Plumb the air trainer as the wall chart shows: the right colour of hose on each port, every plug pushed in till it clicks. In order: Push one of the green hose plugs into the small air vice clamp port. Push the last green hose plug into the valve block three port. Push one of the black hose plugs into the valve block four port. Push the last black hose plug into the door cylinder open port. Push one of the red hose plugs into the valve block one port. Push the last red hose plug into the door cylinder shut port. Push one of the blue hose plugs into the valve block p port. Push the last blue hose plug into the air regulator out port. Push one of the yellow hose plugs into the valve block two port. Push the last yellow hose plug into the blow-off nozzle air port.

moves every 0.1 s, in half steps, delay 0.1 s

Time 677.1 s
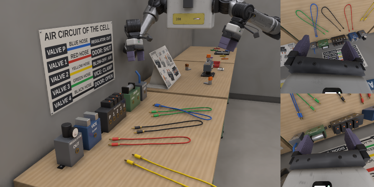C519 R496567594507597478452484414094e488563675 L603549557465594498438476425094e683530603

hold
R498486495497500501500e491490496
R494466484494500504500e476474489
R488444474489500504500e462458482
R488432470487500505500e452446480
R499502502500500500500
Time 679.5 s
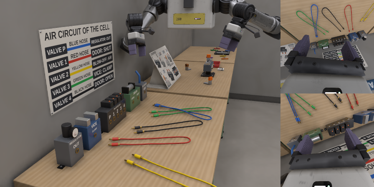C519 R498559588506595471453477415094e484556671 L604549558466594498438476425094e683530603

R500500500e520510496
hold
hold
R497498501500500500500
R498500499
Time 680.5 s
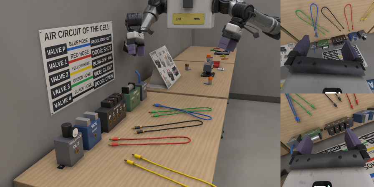C519 R497559588506595471453477415094e490560670 L603549558465594498438476425094e683530603

hold
hold
R501498498
R502490492496500503500
R502474481492500503500e485482491
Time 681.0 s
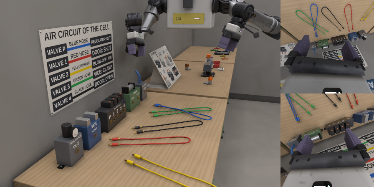C519 R497559588506595471453477415094e493560669 L603549558465594498438476425094e683529603

R506456469485498504500e469468485
R505438461480498506500e460454481
R509424453475496506500e455442479
R510412450473496505500e447426477
R510406451471498504500e441416479
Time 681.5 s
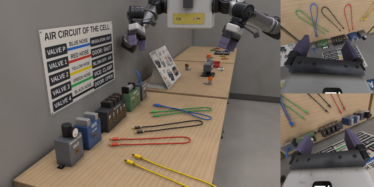C519 R498546580502590457456462418094e485551665 L603549558465594498438476425094e683529603

R510404456472498502500e439406484
R498498499500500500500
L497502501
hold
hold
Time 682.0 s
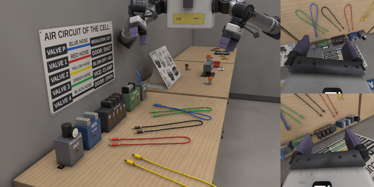C519 R499539576501587452457457421094e482545663 L603549558465594498438476425094e683529603

hold
hold
Re524518496
Re549532490
Re560534486
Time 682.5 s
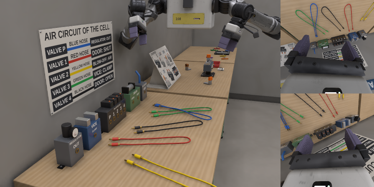C519 R499539576502587451457457421094e483547662 L603549558465594498438476425094e683529603

Re560530486
Re550522488
hold
hold
hold
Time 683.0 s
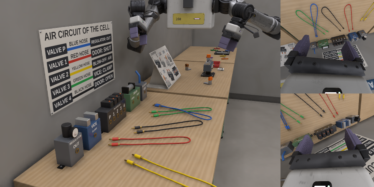C519 R500539576502587452457457420094e496553659 L603549558465594498438476425094e683530603

B501500500
B505500500
B512500500
B520500500
B527500500
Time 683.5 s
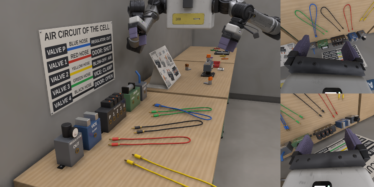C519 R498540573502588452457457420094e495553657 L602549555465594498438476425094e682530601

B534500500
B540501500
B545501500
B551500500
B556500500
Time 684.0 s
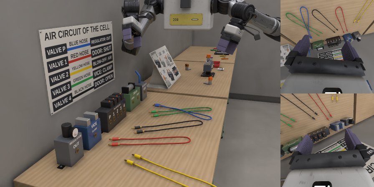C519 R491539554502587452457457421094e488553640 L595549536465594498438476425094e675530584

B560501500
B564501500
B568500500
B571500500
B572501500
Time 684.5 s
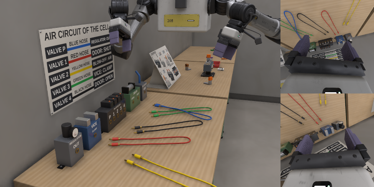C519 R478539523502587452457457421094e476553610 L582549505465594498438476425094e663530554

B574501500
B575501500
B575501500
B574500500
B572500500
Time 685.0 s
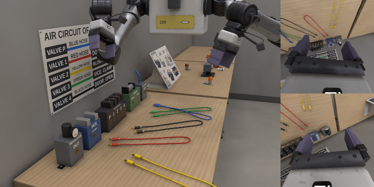C519 R464539486502587451457457421094e462553574 L567549468465594498438476425094e649530517

B571501499
B569501500
B565500500
B561500500
B557501500
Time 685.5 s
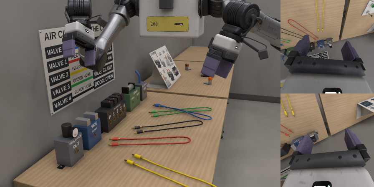C519 R450539453501587452457457421094e448553539 L554549434465594498438476425094e635530483

B552501500
B547500500
B541500500
B535501500
B528501500
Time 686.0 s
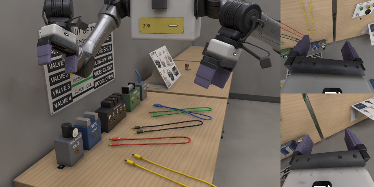C519 R441539429501587452457457421094e438553515 L544549411465594498438476425094e625530458

B521500500
B514500500
B508500500
hold
hold
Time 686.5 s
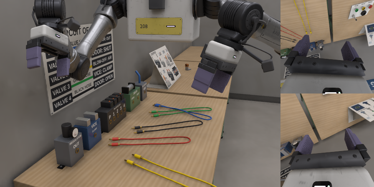C519 R438539421502587452457457421094e434553505 L541549403465594498438476425094e621530449

hold
hold
hold
hold
L496508503498502499500
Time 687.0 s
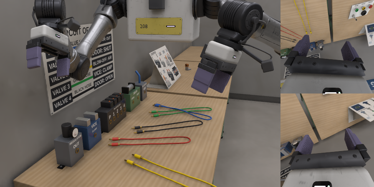C519 R438539421502587452457457421094e434553505 L541549403465594498438476425094e621530449

L491522509495508496500
L483544516494516490500
L474566527491522487500
L464586538485532484500
L459604554483542481500
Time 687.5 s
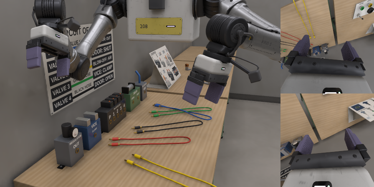C519 R438539421502587452457457421094e434553505 L537560407472596497427477436094e619533449

L453616571481550480500e474540508
L448624591478560481500
L446626609475570482500
L442626632476580484500
L440618655476588489500
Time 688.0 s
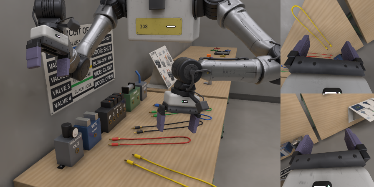C519 R438539421502588452457457421094e434553505 L524591430485598488402483488094e612545452

L442606678476594495500
L445588702476598504500
L450568719479600512500e467560546
L459544733481600517500
L475524736482592520500
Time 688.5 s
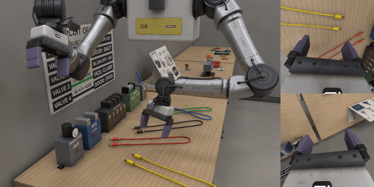C519 R438539421502588452457457420094e434553505 L511615482470594485430489571094e603562463

L495514730485576517500e469562570
L517514712489552510500e471560579
L531512687488530506500e473560591
L539506671488512501500e477556600
L541494652490502502500e479548601
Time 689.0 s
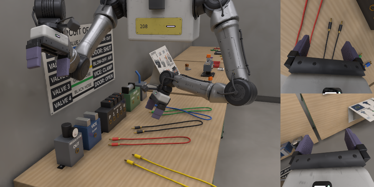C519 R438539421502588452457457421094e434553505 L514619538455589493476495597094e595578483

L538480635491498505500e483536598
L534470616492496507500e484528590
L526462599494494508500e487522580
L522464579496494509500e490516568
L517466561498496508500e492510554
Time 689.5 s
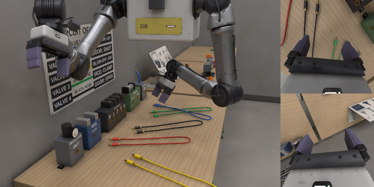C519 R438539421502588452457457420094e434553505 L523612570450585486473501596094e591588507

L514472544499496506500e495506539
L509482528500498504500
L502492514
hold
hold
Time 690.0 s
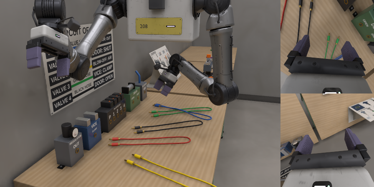C519 R438539421502588452457457421094e434553505 L526607578446583484471500596094e590589517

hold
R500506500 L501504498
R500518500e500518500 L501518498e500518500
R500534500e500536500 L500534500500498500500e499536502
R500544500e500544500 L502544501e499546502
R500540500e500542500 L501540503e499544502
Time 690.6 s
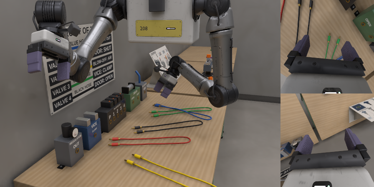C519 R438543421502588452457457421094e434557505 L526611578447583484471500596094e590593517

R500532500e499534497 L500532500e500536500
hold
hold
hold
hold
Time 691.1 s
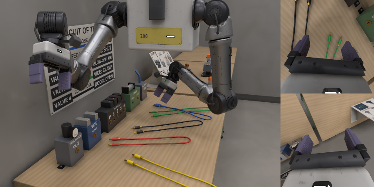C519 R438549421502587452457457421094e434563505 L526617578446583484471500596094e590600517

L500502500
L500504500500500500460
L505512509500500500460e518500513
L509520518500500500460e536498528
L515528525e543496536
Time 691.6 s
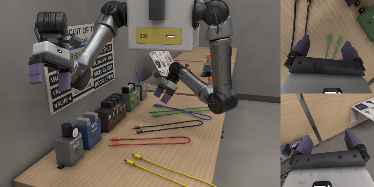C519 R438550421501587452457457421094e434563505 L526618579446583484471500596094e591600518

L512530526500502500500e541494535
L509526522500502500460
L508518517500500500460
L505508509499500502460
L501502503500500500463
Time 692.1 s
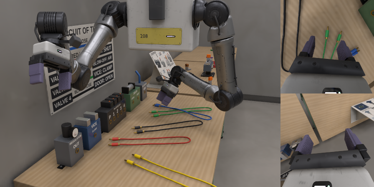C519 R438550421502588452457457421094e434563505 L529625584447583484471500596061e599599525

hold
hold
hold
hold
L493516497
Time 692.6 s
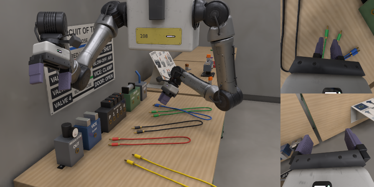C519 R438550421502587452457457421094e434563505 L529625585447583484471500596024e599599526

L485534495
L477548492
L475554493
L478554494e479504492
L483548494500500500495e480502491
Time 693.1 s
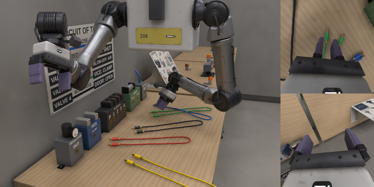C519 R438550421502587452457457421094e434563505 L525634584447583483471500596024e597599525

L489536495
L495526497
hold
L499504502
L498504499500500500481
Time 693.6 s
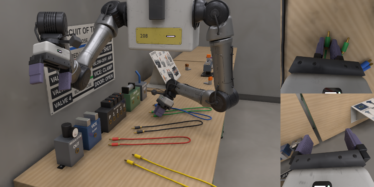C519 R438550421502588452457457421094e434563505 L522643583447583483471500596019e594599524

hold
hold
hold
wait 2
L505486485
L512466470499500502500
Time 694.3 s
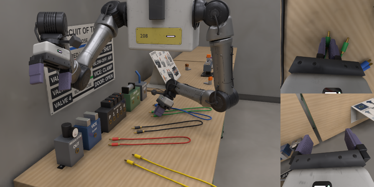C519 R438550421502588452457457421094e434563505 L522643583447583484471500596013e594599524

L523446451e528492456
L531438439500502500500e533488438
L537446422500508500500e543480423
L540462411500512500500e550472409
L545476404498514499500e553460397
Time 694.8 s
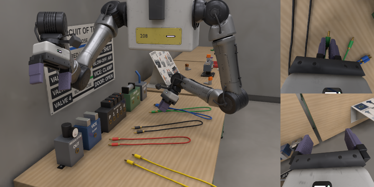C519 R438550421501587452457457421094e434563505 L528630570446583485473500596013e602597511

L544484401499514502500e555448393
L539488399500516500500e558436397
L531490397500518500500e567430414
L512490395500518500500
L489492397500518500500
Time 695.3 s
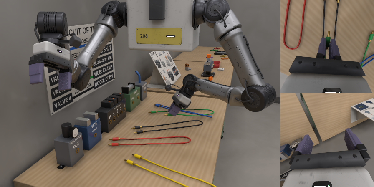C519 R438550421501587452457457421094e434563505 L538625543445583493487500599013e617582485

L459492403500518500500
L437494413500520500500e451458417
L421498428500520500500e425466420
L411500436498520499500e412470428
L408500441498520499500e408470437
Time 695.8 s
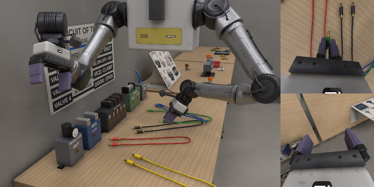C519 R438550421501587452457457421094e434563505 L527624520444583503505500600013e611569463

L407500443500520500500e406464440
L407498443500518500500e407458445
L406498442500518500500e406454451
R500500500 L407500445500518500500e407450458
L406500447500518500500e405448466
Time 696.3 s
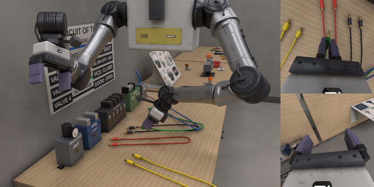C519 R438550421501587452457457421094e434563505 L502624505446583512522500598013e586559448

L403500452500516500500e399448475
L401500462500514500500e396452486
L402504491500512500500e396472504
L407510523500510500500e399492521
L419524541e412518536
